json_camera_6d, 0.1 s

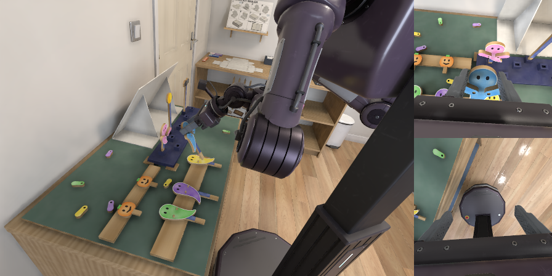R 297 -162 894, -11 82 57, 94 -10 33, 110. L -69 -40 722, -76 42 50, 24 -53 81, 51. Base. Camera 1383, 11 -81 -57
{"right": {"position": [0.297, -0.162, 0.894], "rotation": [-0.326, -0.569, 0.755, 0.939, -0.103, 0.328], "gripper": 0.110}, "left": {"position": [-0.069, -0.040, 0.722], "rotation": [-0.606, -0.734, -0.305, 0.239, -0.534, 0.811], "gripper": 0.051}, "base": [0.000, 0.000, 0.000]}

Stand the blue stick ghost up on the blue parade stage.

{"right": {"position": [0.297, -0.163, 0.894], "rotation": [-0.326, -0.570, 0.754, 0.939, -0.102, 0.328], "gripper": 0.110}, "left": {"position": [-0.066, -0.063, 0.745], "rotation": [-0.511, -0.778, -0.365, 0.239, -0.537, 0.809], "gripper": 0.041}, "base": [0.000, 0.000, 0.000]}
